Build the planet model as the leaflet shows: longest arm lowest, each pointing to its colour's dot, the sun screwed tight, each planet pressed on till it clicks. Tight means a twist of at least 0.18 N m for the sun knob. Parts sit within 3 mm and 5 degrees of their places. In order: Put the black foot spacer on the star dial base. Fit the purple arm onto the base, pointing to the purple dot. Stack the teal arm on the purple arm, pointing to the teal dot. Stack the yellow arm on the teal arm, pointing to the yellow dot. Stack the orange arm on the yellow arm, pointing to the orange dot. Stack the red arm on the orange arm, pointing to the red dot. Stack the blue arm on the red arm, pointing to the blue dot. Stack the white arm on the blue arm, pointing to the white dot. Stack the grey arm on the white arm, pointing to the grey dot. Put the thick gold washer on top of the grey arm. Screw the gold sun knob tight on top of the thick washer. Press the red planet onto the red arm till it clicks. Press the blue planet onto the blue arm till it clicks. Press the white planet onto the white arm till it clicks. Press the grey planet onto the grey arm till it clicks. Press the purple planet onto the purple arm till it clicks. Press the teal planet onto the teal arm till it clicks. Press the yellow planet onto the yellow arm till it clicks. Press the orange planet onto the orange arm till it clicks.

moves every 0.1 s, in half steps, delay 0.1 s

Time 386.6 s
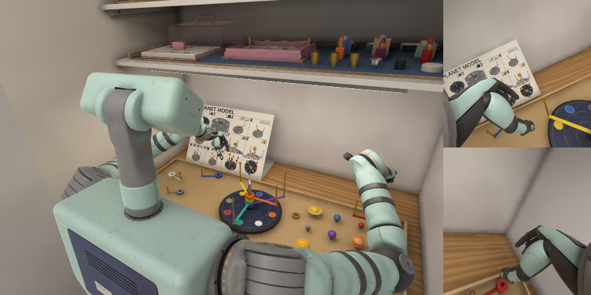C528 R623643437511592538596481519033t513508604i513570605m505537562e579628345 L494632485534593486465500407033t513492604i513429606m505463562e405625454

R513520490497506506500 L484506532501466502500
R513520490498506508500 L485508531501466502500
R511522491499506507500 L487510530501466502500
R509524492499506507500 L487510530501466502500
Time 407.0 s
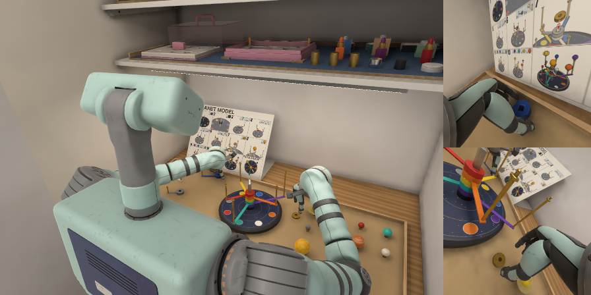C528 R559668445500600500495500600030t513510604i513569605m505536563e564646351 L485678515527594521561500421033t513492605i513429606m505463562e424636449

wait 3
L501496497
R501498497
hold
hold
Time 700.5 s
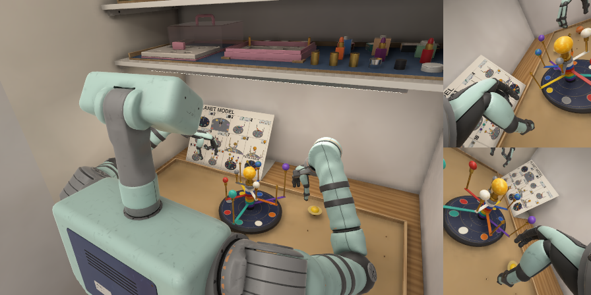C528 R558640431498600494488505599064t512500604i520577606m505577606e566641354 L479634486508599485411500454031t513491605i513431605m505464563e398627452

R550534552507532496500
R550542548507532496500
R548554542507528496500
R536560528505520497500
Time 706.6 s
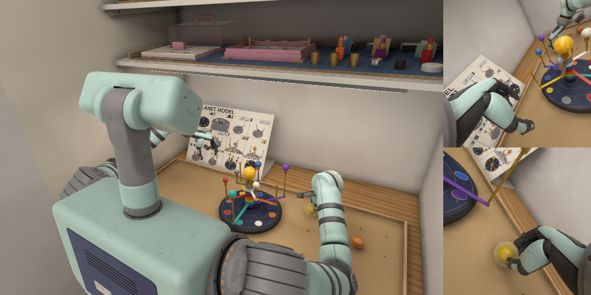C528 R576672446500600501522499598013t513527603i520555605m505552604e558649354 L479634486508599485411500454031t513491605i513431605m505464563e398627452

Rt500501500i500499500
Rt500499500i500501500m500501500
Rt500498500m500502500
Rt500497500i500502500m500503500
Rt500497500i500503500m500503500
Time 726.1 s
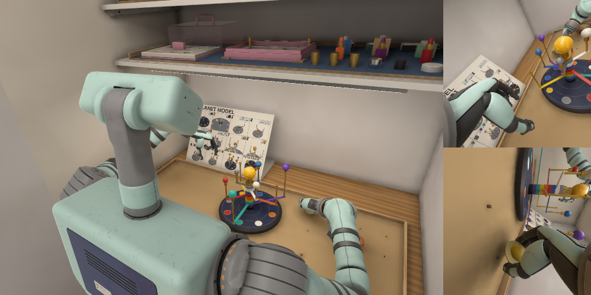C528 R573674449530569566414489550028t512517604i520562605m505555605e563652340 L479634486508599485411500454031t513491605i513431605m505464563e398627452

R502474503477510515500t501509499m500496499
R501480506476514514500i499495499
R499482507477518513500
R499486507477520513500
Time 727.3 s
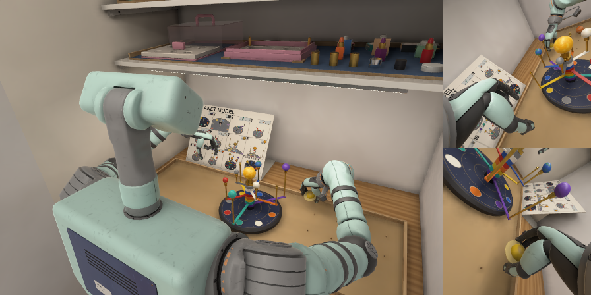C528 R574667454513598513443497582027t513518604i520561605m505555605e569633359 L479634486508599485411500454031t513491605i513431605m505464563e398627452

R501488506485514518500
R500490504490512515500
R501492502494508510500
R500494500496506505500
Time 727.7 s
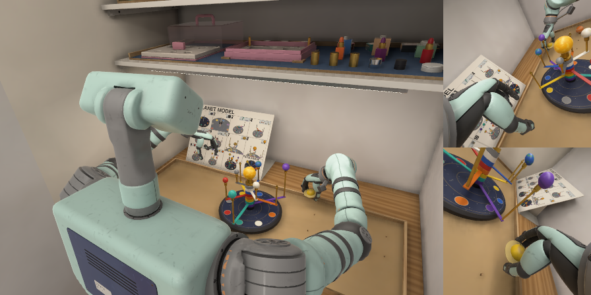C528 R574665455501600502452499587027t513518604i520561605m505555605e567628365 L479634486508599485411500454031t513491605i513431605m505464563e398627452

hold
hold
hold
R500488500501502502500
R503474505501504502500
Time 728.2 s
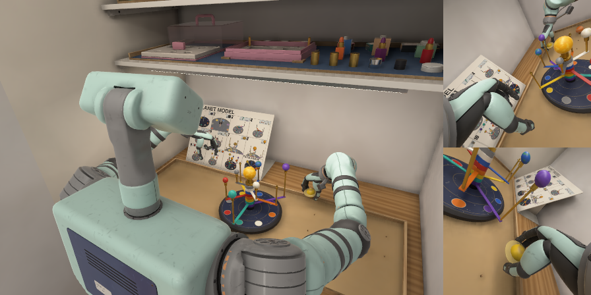C528 R574665456500600501453499588027t513518604i520561605m505555605e567627366 L479634486508599485411500454031t513491605i513431605m505464563e398627452

R502456512502510503500
R498440522500514504500
R494432526500516504500
R489434529503518505500
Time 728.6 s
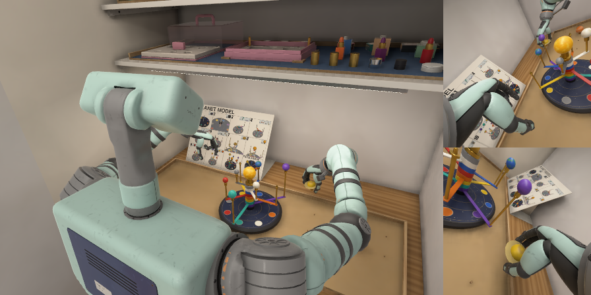C528 R574656459498600501459498591027t513518604i520561605m505555605e567623369 L479634486508599485411500454031t513491605i513431605m505464563e398627452

R481438531505518504500
R475440533503518505500
R467444532503516505500
R461450533502516503500
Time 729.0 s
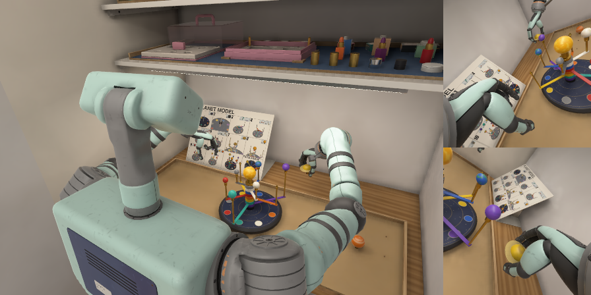C528 R570643467494600503473495596027t513518604i520561605m505555605e565615374 L479634486508599485411500454031t513491605i513431605m505464563e398627452

R456456536502516503500
R452462536504514503500
R446472535504514503500
R441480533504512503500m500498499
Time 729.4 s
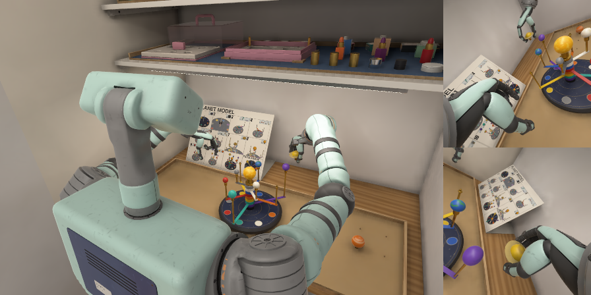C528 R561634476492599506484493599027t513518604i520561605m505555605e560610380 L479634486508599485411500454031t513491605i513431605m505464563e398627452

R438484528504512503500
R438486523504510503500
R434488521502508503500
R432490517502508503500
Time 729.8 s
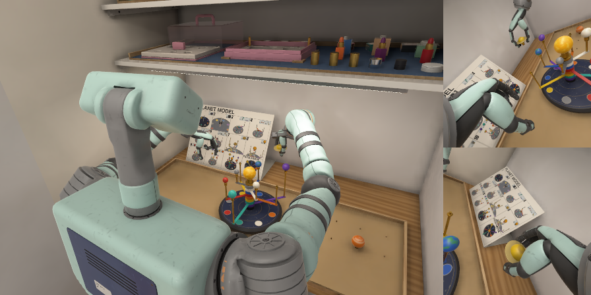C528 R547631483490599509493491599027t513518604i520561605m505555605e554608385 L479634486508599485411500454031t513491605i513431605m505464563e398627452

R433494512503508501500
R434498509503508501500
R430502502502508503500
R430504493502508503500
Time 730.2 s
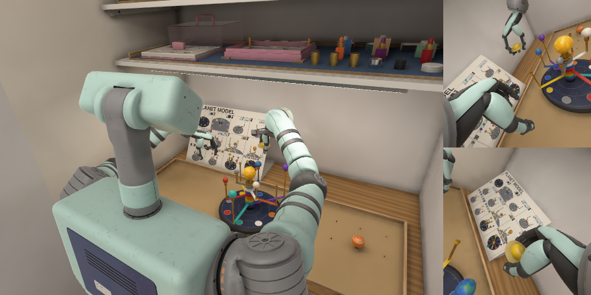C528 R532630487490599510500490599027t513518604i520561605m505555605e547608389 L479634486508599485411500454031t513491605i513431605m505464563e398627452

R434508484
R438512475
R448516472
R463516475
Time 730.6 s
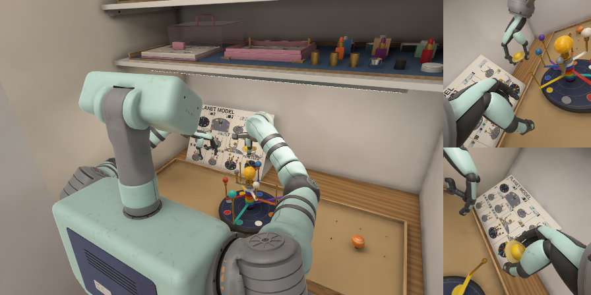C528 R517633485489599512504489599027t513518604i520561605m505555605e544612389 L479634486508599485411500454031t513491605i513431605m505464563e398627452

R476514481500500500500
R487510489
R494504494
hold
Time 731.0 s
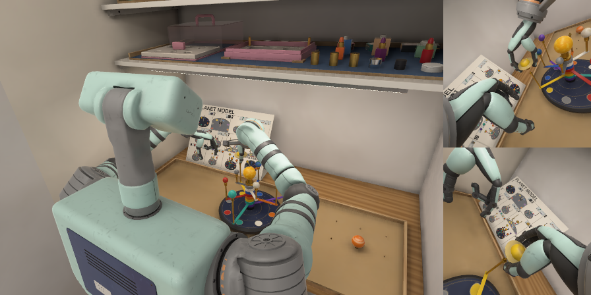C528 R511636481489599512504489599027t513518604i520561605m505555605e544616388 L479634486508599485411500454031t513491605i513431605m505464563e398627452

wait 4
R503496496
hold
R502496495
hold
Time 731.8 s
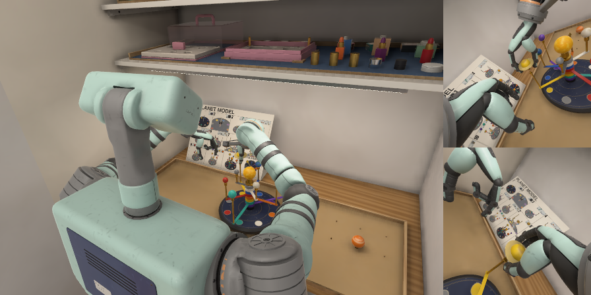C528 R511637481489599512504489599027t513518604i520561605m505555605e544616388 L479634486508599485411500454031t513491605i513431605m505464563e398627452

hold
R501498497
R501500497499500503500
R498500497497502506500
R498502497495502507500
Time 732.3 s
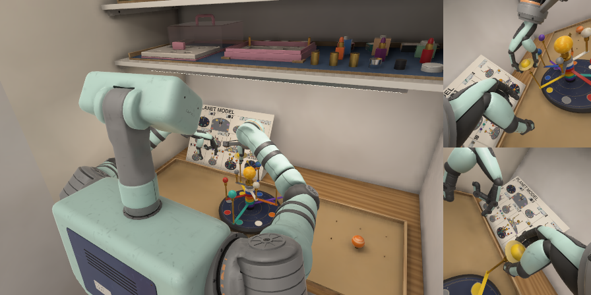C528 R511637481488599511504489599027t513518604i520561605m505555605e544617388 L479634486508599485411500454031t513491605i513431605m505464563e398627452

R499502498497500506500
R497500499496498505500
R498500497497500504500
R498498497499500503500
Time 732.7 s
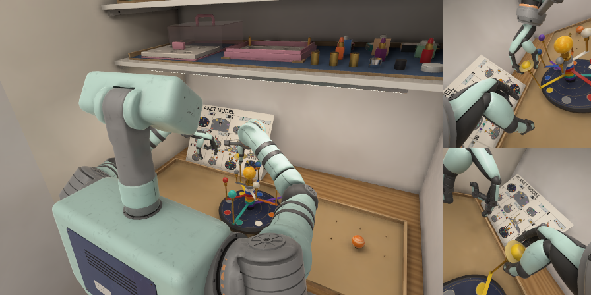C528 R510638482483598508505493600027t513518604i520561605m505555605e543616388 L479634486508599485411500454031t513491605i513431605m505464563e398627452

hold
hold
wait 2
R503498496t502508499i499494499m501498500
hold
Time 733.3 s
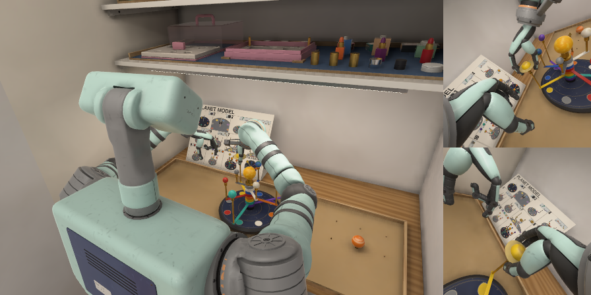C528 R510638482482598507505494600027t513518604i520561605m505555605e543616388 L479634486508599485411500454031t513491605i513431605m505464563e398627452

hold
R500498496
hold
R500498496
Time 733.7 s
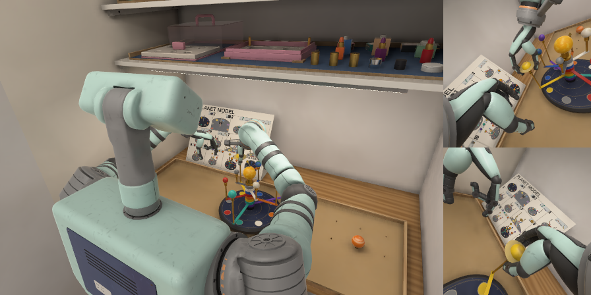C528 R510639482482598507505494600027t514518604i520561605m506555605e543617388 L479634486508599485411500454031t513491605i513431605m505464563e398627452

hold
R501500497
hold
R502500495
R502500495
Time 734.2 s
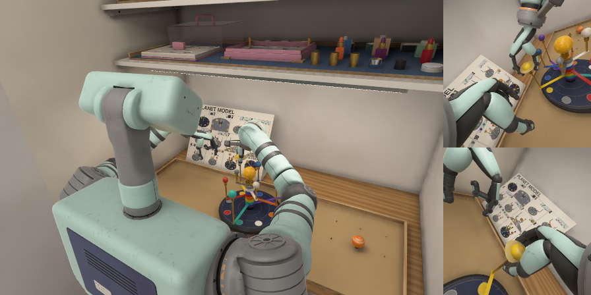C528 R510639482482598507505494600027t514518604i520561605m506555605e543617388 L479634486508599485411500454031t513491605i513431605m505464563e398627452

R501500497
R501502497
hold
R500500496
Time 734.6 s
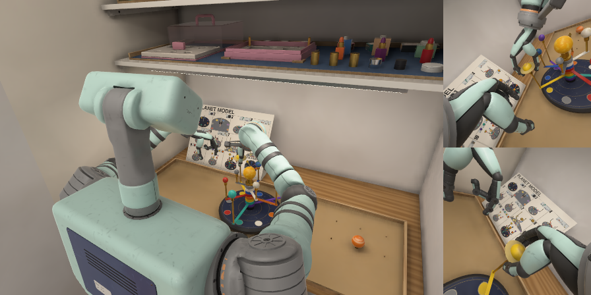C528 R510640482482598507505494600027t514518604i520561605m506555605e543617388 L479634486508599485411500454031t513491605i513431605m505464563e398627452

R500500496
hold
hold
hold
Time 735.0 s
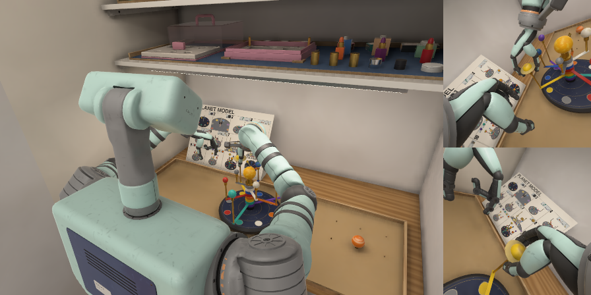C528 R510640482482598507505494600027t514518604i520561605m506555605e543618388 L479634486508599485411500454031t513491605i513431605m505464563e398627452

hold
R502500495t500507498
hold
R501500497
hold
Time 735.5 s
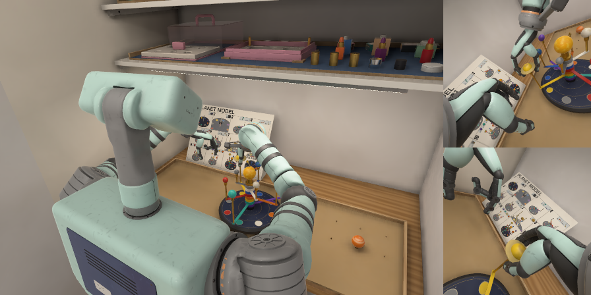C528 R510641482482598507505494600026t514520603i520562605m506555605e543618388 L479634486508599485411500454031t513491605i513431605m505464563e398627452

hold
R502500495
hold
hold
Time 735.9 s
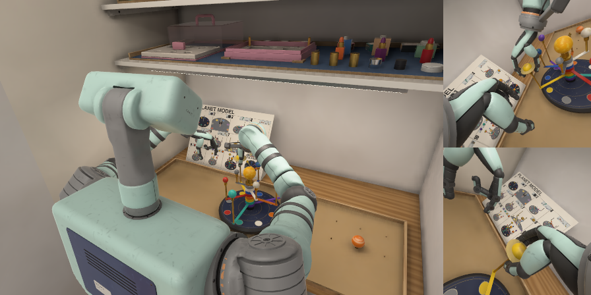C528 R510641482482598507505494600025t514520603i520561605m506555605e543618388 L479634486508599485411500454031t513491605i513431605m505464563e398627452

Rt499504500
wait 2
Rt500510499i499492499m499496499
Rt502518495i499488497m499492497
Rt502519495
R501496497t502520495i498486497m500491498
R501496497t501518495m500493498
hold
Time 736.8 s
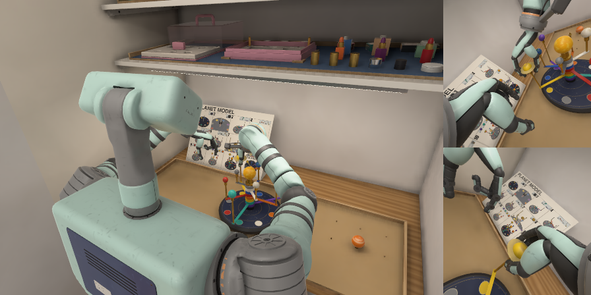C528 R510642482482598507505494600020t513522603i520559604m505551604e543618388 L479634486508599485411500454031t513491605i513431605m505464563e398627452

Rm500494498
R499496498
hold
R501498497
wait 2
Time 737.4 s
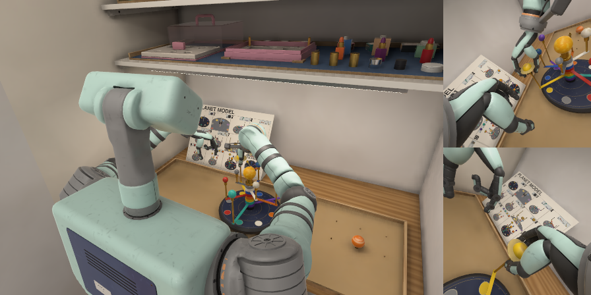C528 R510642482482598507505493600020t513522603i520559604m505551604e543618388 L479634486508599485411500454031t513491605i513431605m505464563e398627452

R500496496t501516496i499489498m500495499
Rt501514497i499490498m500496499
R501494497t500512497i499491498m500497499
Rt500511498m500497499
R500494496t500511498m500498499
R500494496t501510499i499492499
Rm500498500
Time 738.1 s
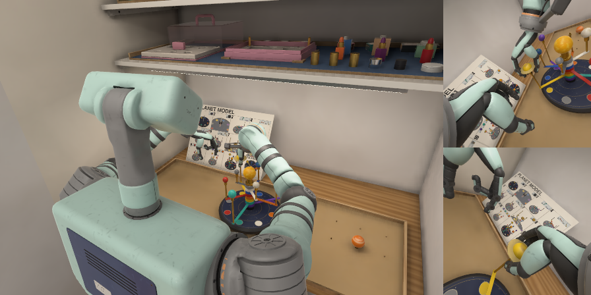C528 R510641482482598507505493600021t512521603i520559604m505552605e543618388 L479634486508599485411500454031t513491605i513431605m505464563e398627452

Rt501511498
R500494496m500498500
Rt501511498
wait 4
R503496496t501506499i499495499m500498499
R503498496t500501500i500499500m500499500
R501498497t500499500i500501500m500501500
Rt500499500i500501500m500502500
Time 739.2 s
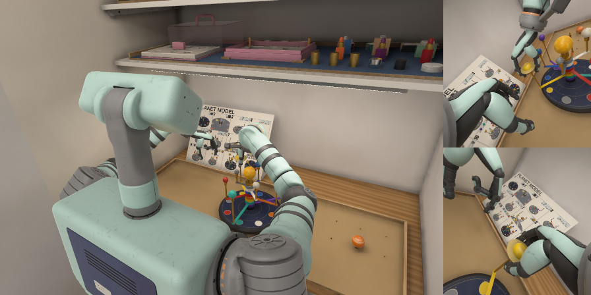C528 R510641482482598507505494600024t513519604i520560605m505552605e543618388 L479634486508599485411500454031t513491605i513431605m505464563e398627452

Rt500499500i500502500m500503500
Rt500498500i500502500m500503500
Rt500492500i500508500m500511500
Rt500485500i499515500m500518500
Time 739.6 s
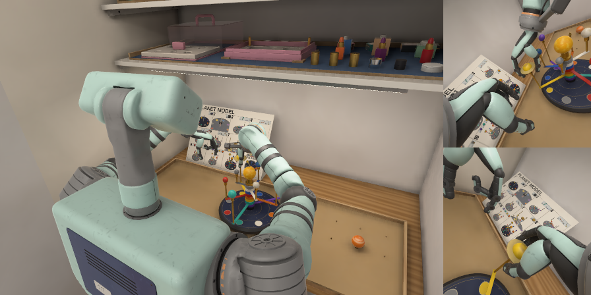C528 R510641482482598507505494600030t512517604i520563605m505556606e543618388 L479634486508599485411500454031t513491605i513431605m505464563e398627452

R500492496t500482500i500518500m500522499
R500486496t500488500i500511500
R501478497t500495500i500503500
R501472497m500502500
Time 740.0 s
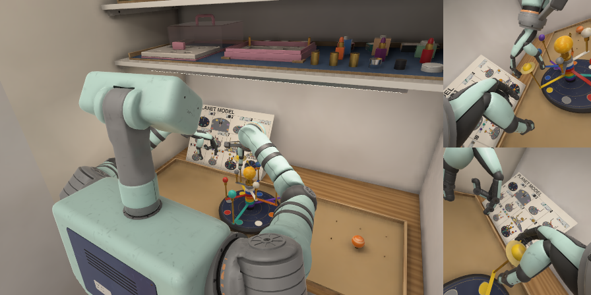C528 R510640482482598507505494600066t512500604i520580605m505578605e543618388 L479634486508599485411500454031t513491605i513431605m505464563e398627452

R503468496
R503464496
R503466496
R503470496
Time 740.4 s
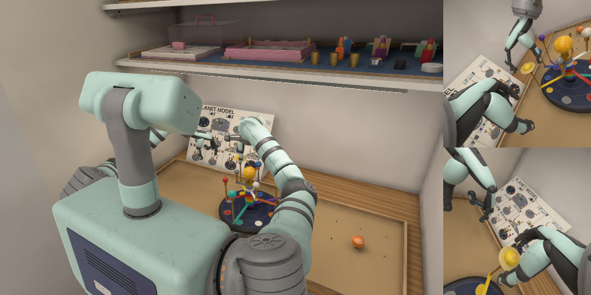C528 R510633482482598507505494600066t512500604i520579605m505578605e543614389 L479634486508599485411500454031t513491605i513431605m505464563e398627452

R503476496
R503484496
R502490495
hold
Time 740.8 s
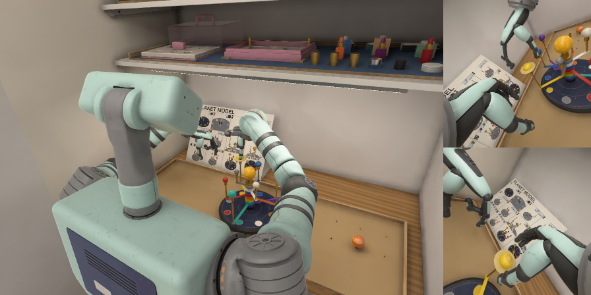C528 R511629482482598507505494600066t512500604i520579605m505578605e543612389 L479634486508599485411500454031t513491605i513431605m505464563e398627452

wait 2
Rt501506500i500494500m500495500
hold
Rt500506500i500494500m500495500
Rt500506500i500494500m500495500
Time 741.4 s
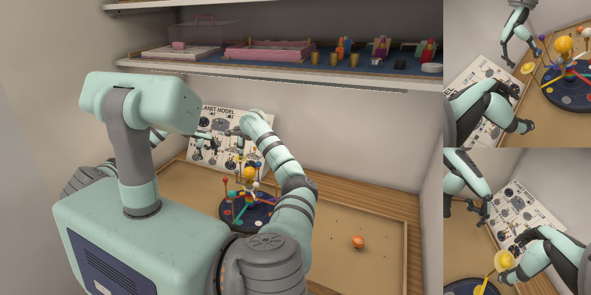C528 R511629482482598507505494600058t513504604i520574605m505575605e543612389 L479634486508599485411500454031t513491605i513431605m505464563e398627452

Rt500506500i500494500m500495500
Rt500505500i500494500m500495500
Rt500505500i500495500m500495500
Rt500504500i500495500m500495500
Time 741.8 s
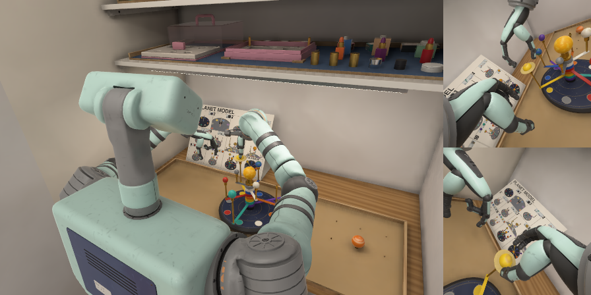C528 R511629482482598507505494600046t513510604i520568605m505569605e543612389 L479634486508599485411500454031t513491605i513431605m505464563e398627452

Rt500504500i500495500m500495500
Rt500504500i500495500m501495500
Rt500504500i500495500m501495500
Rt500504500i500496500m500495500
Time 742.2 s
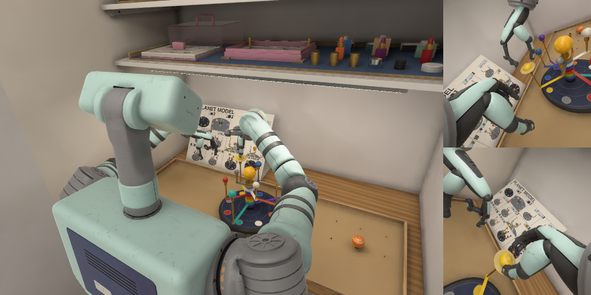C528 R511629482482598507505494600036t513514604i520562605m505564605e543612389 L479634486508599485411500454031t513491605i513431605m505464563e398627452

Rt500504500i500496500m500495500
Rt500504500i500496500m500495500
Rt500504500i500496500m500495500
Rt500504500i500496500m500495500
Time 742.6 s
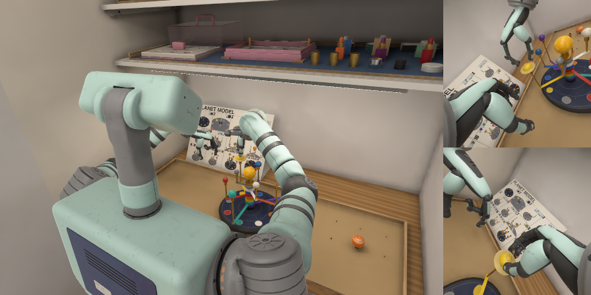C528 R511629482482598507505494600026t513519604i520557605m505558605e543612389 L479634486508599485411500454031t513491605i513431605m505464563e398627452

Rt500504500i500496500m500495500
Rt500504500i500496500m500495500
Rt500504500i500495500m500495500
Rt500504500i500495500m500495500
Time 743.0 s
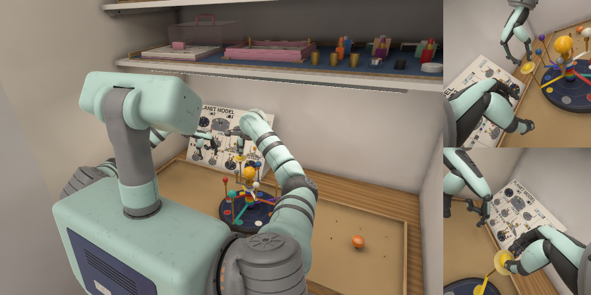C528 R511629482482598507505494600016t513523604i520552605m506552605e543612389 L479634486508599485411500454031t513491605i513431605m505464563e398627452

Rt500504500i500495500m500495500
Rt500504500i500495500m500495500
Rt500504500i500495500m500495500
Rt500505500i500495500m500496500
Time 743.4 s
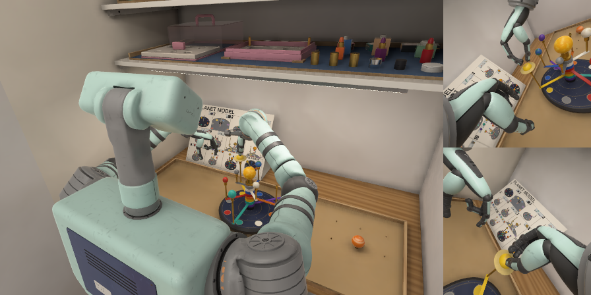C528 R511629482482598507505494600006t513527604i520547605m506546605e543612389 L479634486508599485411500454031t513491605i513431605m505464563e398627452

Rt500505500m500497500
Rt500505500
Rt500505500
Rt500503500i500499500
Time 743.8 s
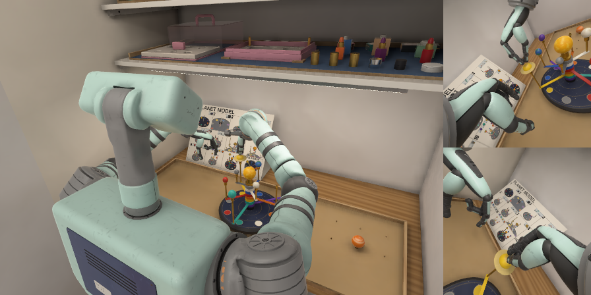C528 R511629482482598507505494600000t513532605i520542606m506542605e543612389 L479634486508599485411500454031t513491605i513431605m505464563e398627452

Rt500505498i499497499m500497498
Rt501510496i498494498m499495497
Rt501514494i497493497m499493496
Rt501516493i497492496m499493496
R501498497
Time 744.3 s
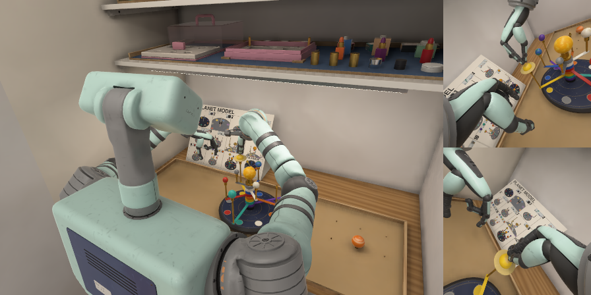C528 R511629482482598507505494600000t513536604i519541605m505540604e543612389 L479634486508599485411500454031t513491605i513431605m505464563e398627452

Rt502514494
R500500496
R500500496
R501500497
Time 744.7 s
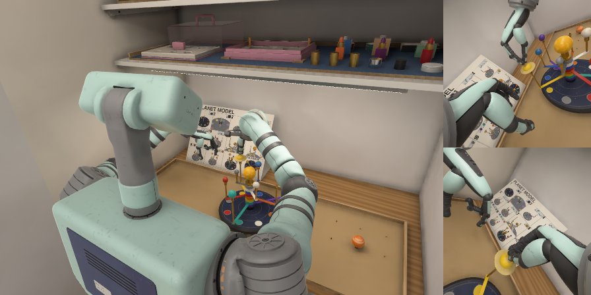C528 R511630482482598507505494600000t513537603i519542605m506540604e543612389 L479634486508599485411500454031t513491605i513431605m505464563e398627452

R501502497
R500502496
hold
R502500495
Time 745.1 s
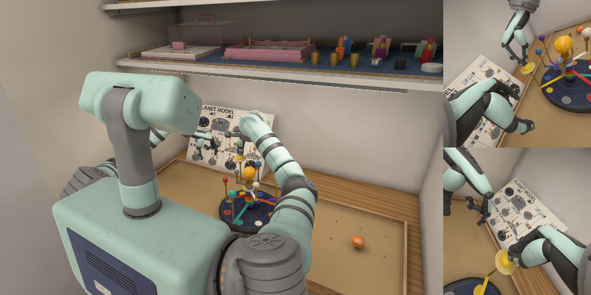C528 R510631482482598507505494600000t513537603i519542605m506540604e543612389 L479634486508599485411500454031t513491605i513431605m505464563e398627452

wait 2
R501498497
hold
R500498496
R500500496t501511496i499493498m499495498
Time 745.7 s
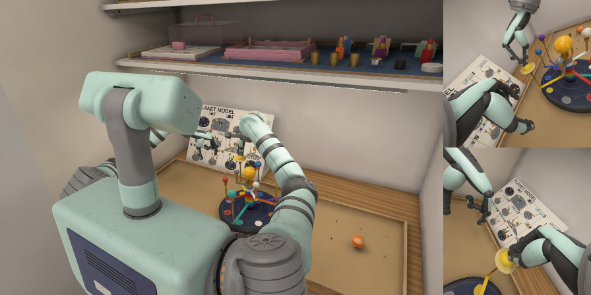C528 R511631482482598507505494600000t513537603i519542605m506540604e543613389 L479634486508599485411500454031t513491605i513431605m505464563e398627452

hold
Rt501509497i499494498m499496498
Rt500505498i499496498m499498499
Rt500504499i499497499m499499499
Rt500505498m499498499
hold
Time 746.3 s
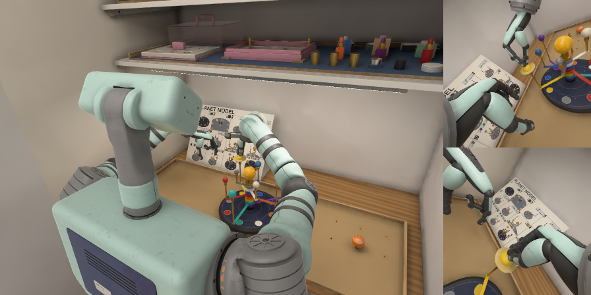C528 R511632482482598507505494600000t513536604i520542606m505540605e543613389 L479634486508599485411500454031t513491605i513431605m505464563e398627452

R501498497
hold
R501498497
R501500497
hold
R500500496t500506498i499496498
Rt501508497i498495498m500497498
R501500497t501509497i498494498m500496498
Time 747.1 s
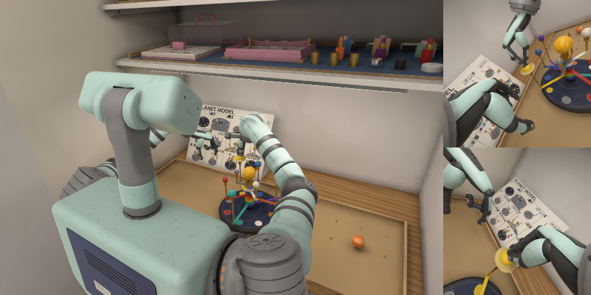C528 R511632482482598507505494600000t513536604i520542605m505540604e543613389 L479634486508599485411500454031t513491605i513431605m505464563e398627452

Rt500505498i498495498m500496499
hold
Rm500497499
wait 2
R500486496t500502499i499498499m500501500
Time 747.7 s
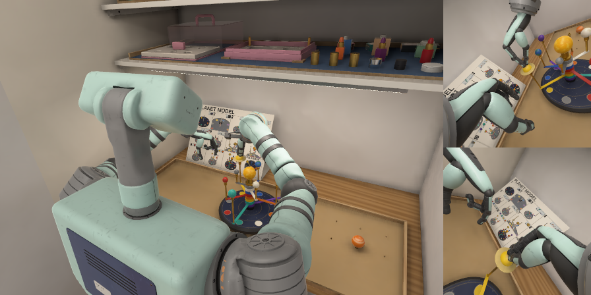C528 R511632482482598507505494600000t513536604i520542605m505539605e543613389 L479634486508599485411500454031t513491605i513431605m505464563e398627452

R505472497t499491501i501510502m501513502
R532462505499502498500t499478501i502524502m501523502
R560462510499504494500t500474501i501524501m501525501
R580478503499506494500m499519499
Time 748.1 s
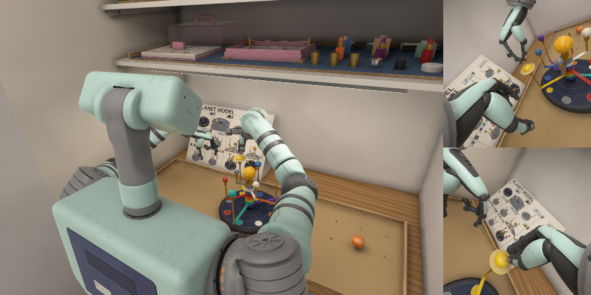C528 R514627483483598507505494600008t513529605i521550607m506549606e543610390 L479634486508599485411500454031t513491605i513431605m505464563e398627452

R590494493497508495500i498511498m499512498
R590500477496510493500m499506499
R586500461496510493500
R580498451497510495500
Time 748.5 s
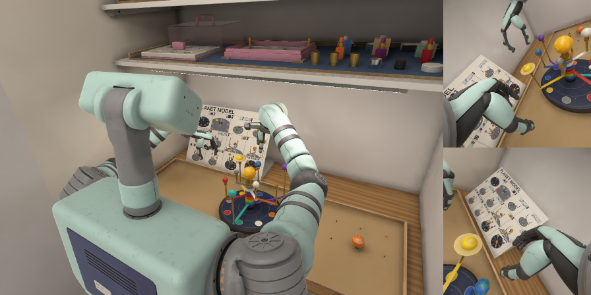C528 R533626482488599505511496599046t513509605i520569606m505569605e550607387 L479634486508599485411500454031t513491605i513431605m505464563e398627452

R574498445497510495500
R573498441496512493500e554508458
R568502441496512493500
R555504442494510494500
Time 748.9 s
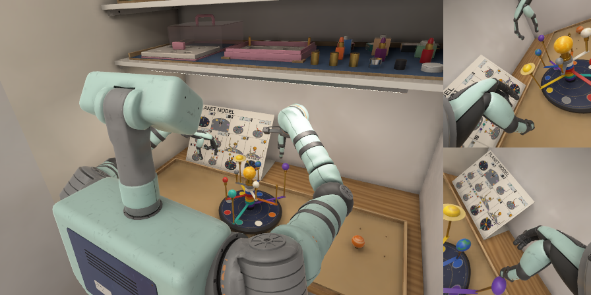C528 R550626471493600504519497598048t513509605i520570605m505570605e562610378 L479634486508599485411500454031t513491605i513431605m505464563e398627452

R538506445495510496500
R522506458
R513502474497504499500
R507500487
